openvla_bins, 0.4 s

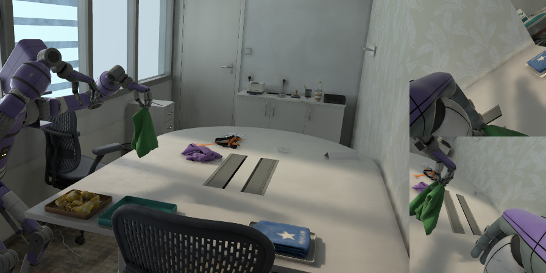R -468 -142 1638, 12 92 37, 81 -30 50, 27, tips 15 26 124, 21 68 125, 4 67 125, -13 69 122. L -287 -143 2011, 28 94 17, -93 23 28, 0, tips 16 -35 125, 20 -50 126, 8 -49 126, -13 -47 122. Base. Camera 782, 6 -96 -26

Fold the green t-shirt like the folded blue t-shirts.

128 128 128 128 128 128 71 128 128 128 128 128 128 128 128 128 128 128 128 128 128 128 128 128 128 0 128 128 128 128 128 128 128 128 128 128 128 128 129 185 128
